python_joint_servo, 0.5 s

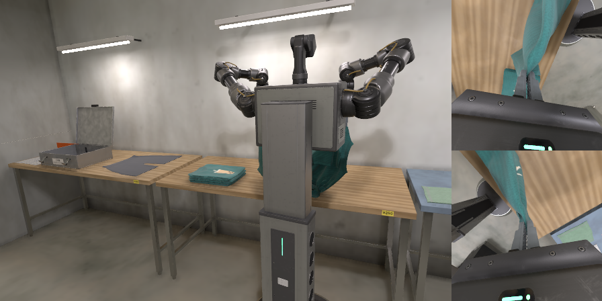R joints 124 19 -106 123 -68 23 -57, 419 -120 390, 1 0 -100, 95 -30 1, 4. L joints 135 50 -125 121 -76 24 -108, 440 361 401, 0 -1 -100, -99 -12 0, 5. Torso joints 856. Base. Camera -1199 -413 646, 82 53 -23, 54 -84 -6
right.servo_j([2.157, 0.325, -1.858, 2.154, -1.186, 0.406, -1.003])
right.gripper.move(0.004)
left.servo_j([2.358, 0.869, -2.187, 2.104, -1.335, 0.423, -1.889])
left.gripper.move(0.005)
torso.move(0.856)
base.move(0.000, 0.000, 0.000)

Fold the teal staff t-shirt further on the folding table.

right.servo_j([2.285, 0.452, -1.853, 2.176, -1.238, 0.548, -1.300])
right.gripper.move(0.006)
left.servo_j([2.531, 0.879, -2.292, 2.066, -1.374, 0.530, -2.101])
left.gripper.move(0.000)
torso.move(0.857)
